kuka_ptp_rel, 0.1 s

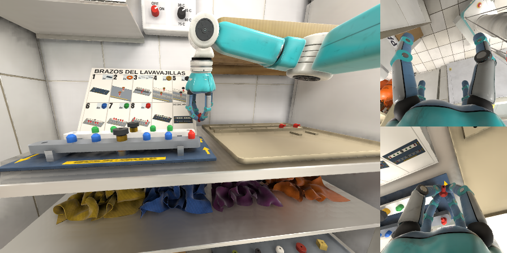R joints 74 68 -52 113 83 -102 -118, 468 -302 86, 20 -14 -97, -98 5 -21, 11, tips 0 -13 123, 12 0 123, 0 12 124, -12 0 123. L joints 82 101 -56 136 -64 92 -32, 296 341 126, 0 0 -100, 0 -100 0, 126, tips 0 73 123, 73 0 123, 0 -73 123, -73 0 123. Torso joints 369. Base. Head -34 12. Camera 155 -52 134, 81 -55 -20, -56 -83 0

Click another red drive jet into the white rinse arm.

R: PTP_REL {A1 2.90, A2 -1.47, A3 -3.42, A4 -3.81, A5 4.03, A6 1.17, A7 -6.34}
R: GRIP(0.0)
L: PTP_REL {A1 -0.05, A2 0.05, A3 -0.03, A4 -0.03, A5 -0.03, A6 -0.04, A7 -0.10}
